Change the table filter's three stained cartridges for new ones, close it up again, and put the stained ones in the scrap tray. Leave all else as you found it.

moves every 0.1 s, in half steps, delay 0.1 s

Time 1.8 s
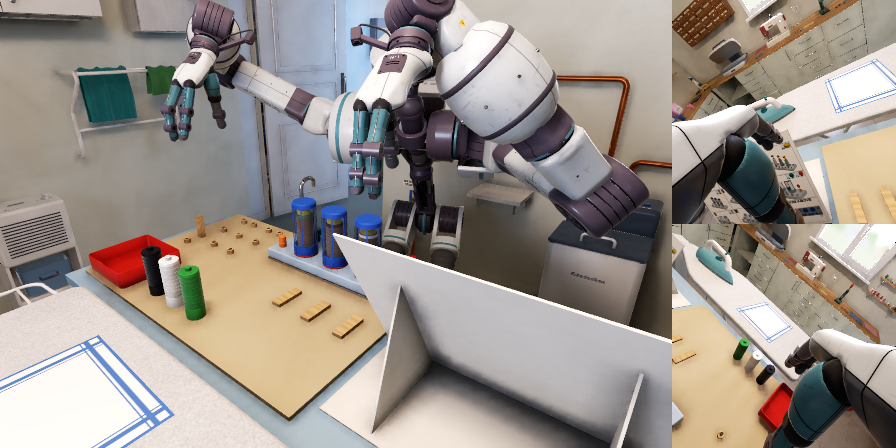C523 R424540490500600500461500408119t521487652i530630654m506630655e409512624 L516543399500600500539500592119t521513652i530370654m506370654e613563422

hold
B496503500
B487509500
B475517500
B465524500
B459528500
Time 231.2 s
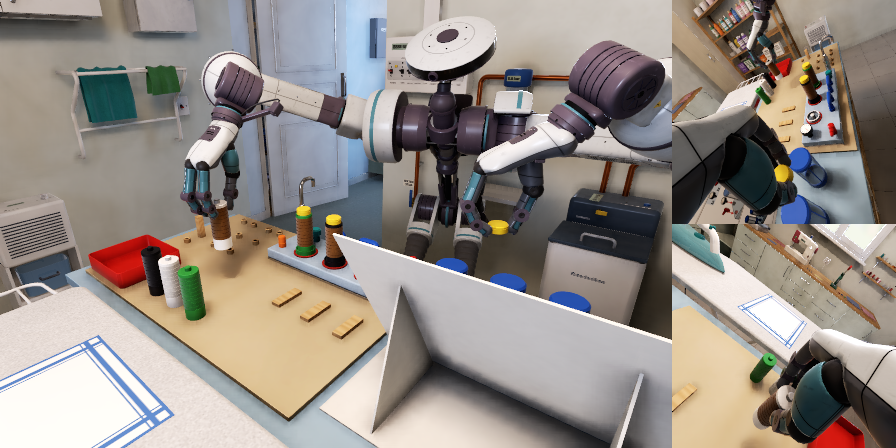C523 R437574452500600500446500416029t521532653i530581655m506581654e424521586 L567569408500600500598500481022t522462653i529421654m506420654e684550450

R420502540500506500500e487532547
R416500540500506500500e489528547
R413498541
R412496539499504502500
R412502539
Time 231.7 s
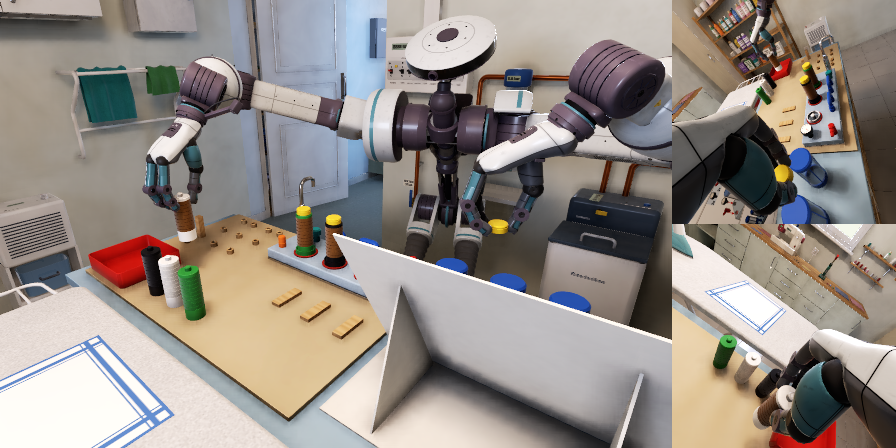C523 R414574463500600500442500419029t521532653i530581655m506581654e421528599 L567569408500600500598500481022t522462653i529421654m506420654e684550451

R415500538500504500500 Lt501479494i500516495m500506498
R416502539502506501500
R416500539e496524524
R416496539499504502500
R417498537500504500500
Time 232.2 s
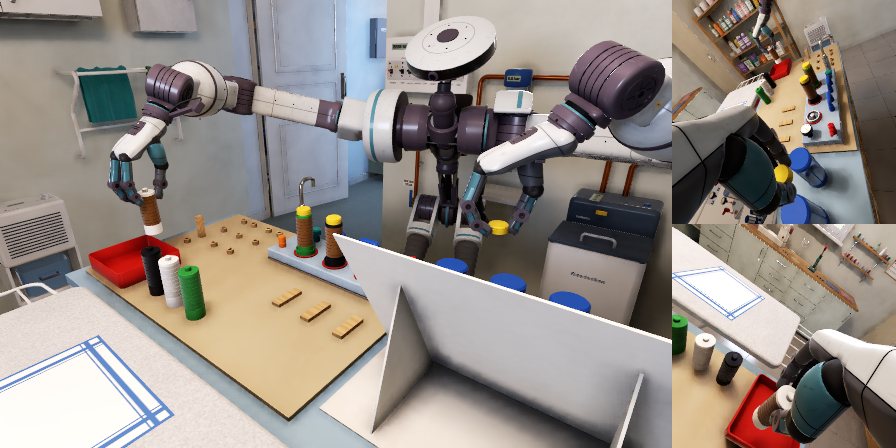C523 R391574474500600500438500421028t521532653i530581655m506581654e420534608 L567569408500600500598500481022t521463653i529421654m506420654e684550450

R421500534500504500500
R438512528499504502500
R459520520
R476528511
R484536506
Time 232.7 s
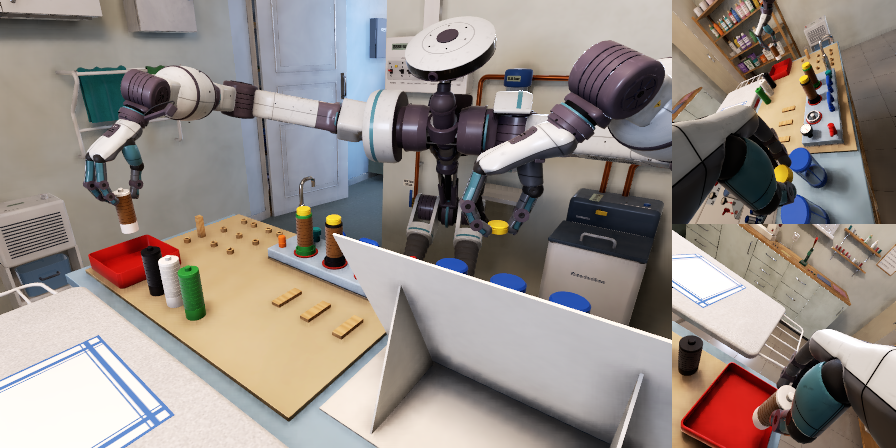C523 R374577482500600500436500423028t521532653i530581655m506581654e420538612 L567569408500600500598500481022t521463653i529421654m506420654e684550450

R492546503
R497550501
R503548499
R504538500t504525493m500493498
R503526499 Lt503478493
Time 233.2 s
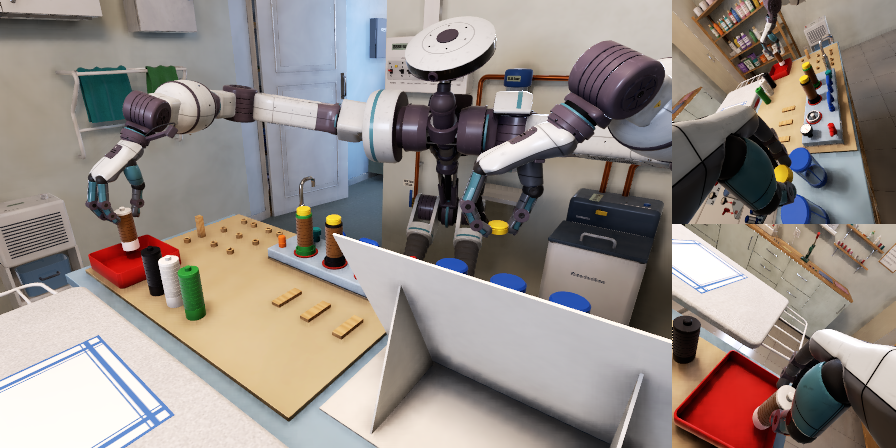C523 R373590482500600500436500423028t521532653i530581655m506581654e419541613 L567569408500600500598500481022t521463653i529421654m506420654e684550450

R500518500
R500516500
R498514499
R498512499
R501510498
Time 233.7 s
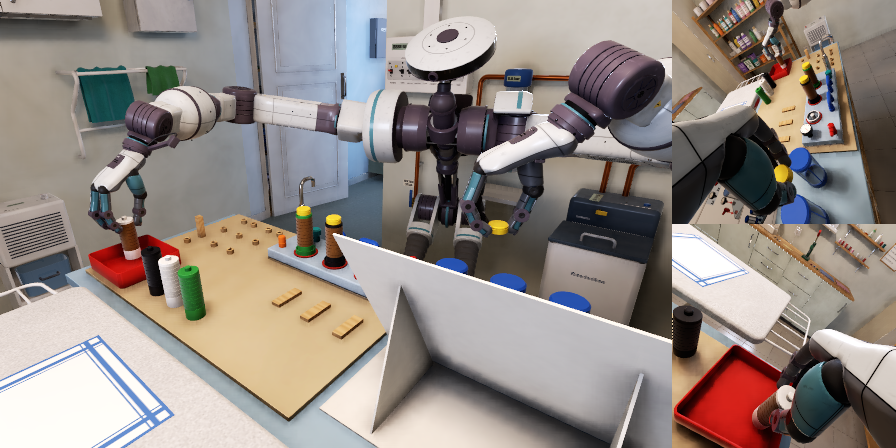C523 R373595482500600500436500423028t522532653i530581655m506581654e419542614 L567569408500600500598500481022t521463653i529421654m506420654e684550450

hold
R500502500
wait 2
Rt502519495i500487496m500495498
Rt501506499i500496499m500498500
Rt500499500i500501500m500501500
hold
Ri500501500m500501500
Rt500500499i500501500m500501500
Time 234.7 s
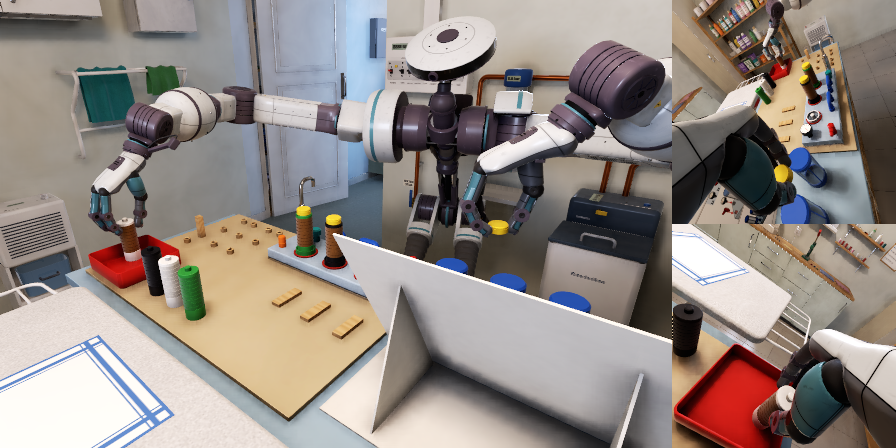C523 R373596482500600500436500423032t521530653i530583655m505582654e419543614 L567569408500600500598500481022t521463653i529421654m506420654e684550450

R500502500t500498500i500503500m500503500
Rt500494500i500508500m500509500
Rt500490500i500510500m500511500 Lt504478493
Ri500509500m500509500
Rt500496500
hold
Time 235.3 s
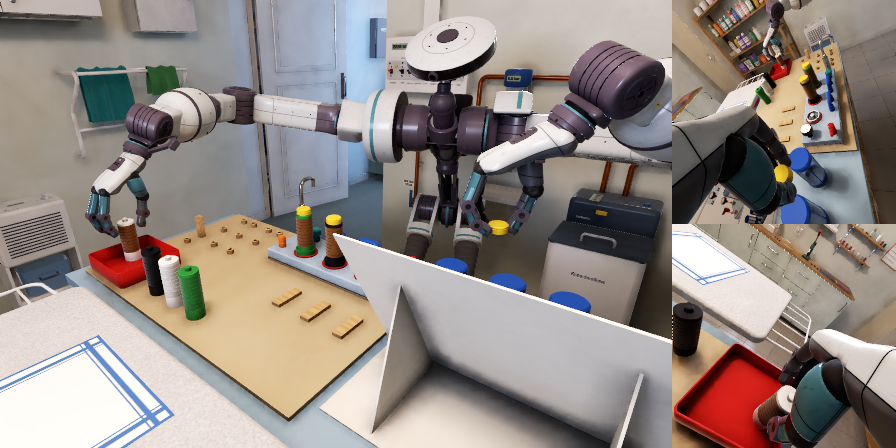C523 R373596482500600500436500423052t521521653i530593655m505593654e419543614 L567569408500600500598500481022t521462653i529421654m506420654e684550450

hold
R500494500
R501486498
R500472500e499500497
R500462500
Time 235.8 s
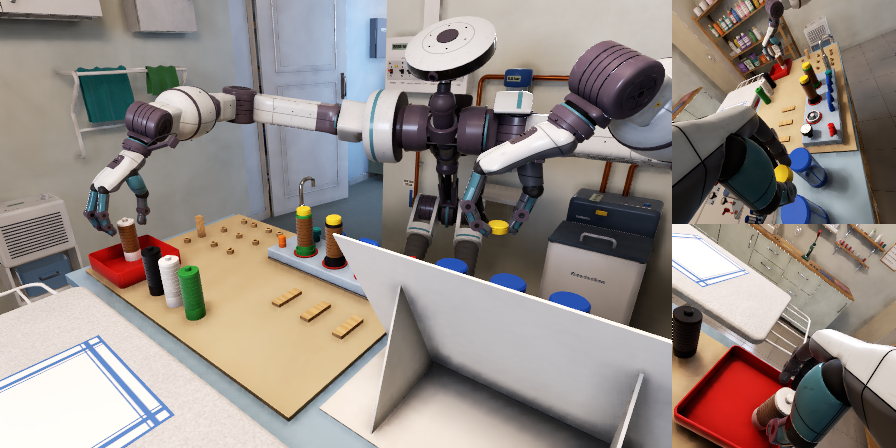C523 R373594482500600500436500423054t521520653i530595655m505595654e419542614 L567569408500600500598500481022t521462653i529421654m506420654e684550450

R502456501
R506452496
R513458486
R522470473
R536484456
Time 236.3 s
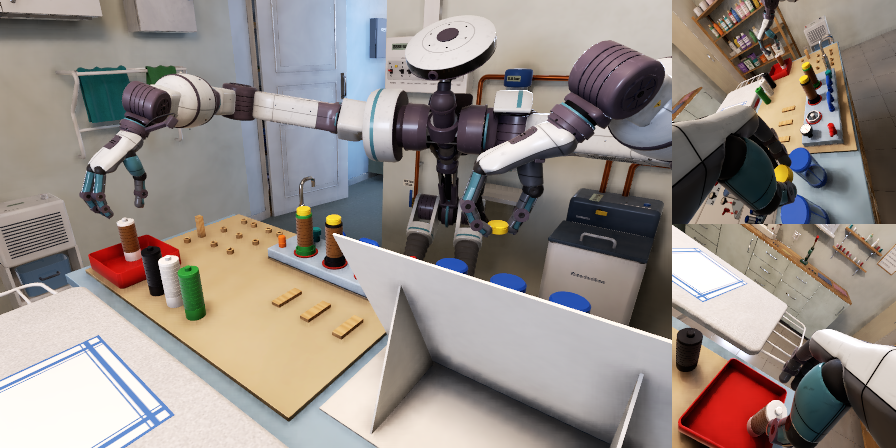C523 R375582480500600500436499423054t521520653i530595655m505595654e419540612 L567569408500600500598500481022t521462653i529421654m506420654e684550451

R547496444
R555500436500498500500
R560500436
R559500438e505482448
R558502440500498500500
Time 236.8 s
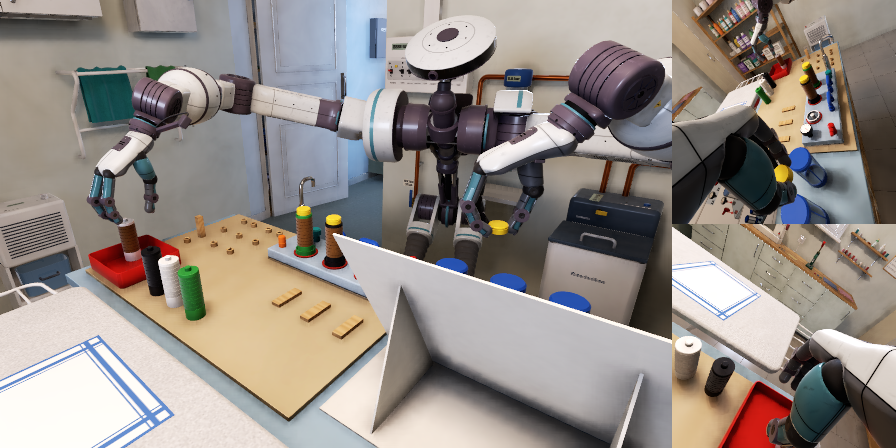C523 R389581464500600500437500422054t521520653i530595655m505595654e420533600 L567569408500600500598500481022t521462653i529421654m506420654e684550451

R556502439
R557498437
R560498436
R560500436500498500500
R555500436
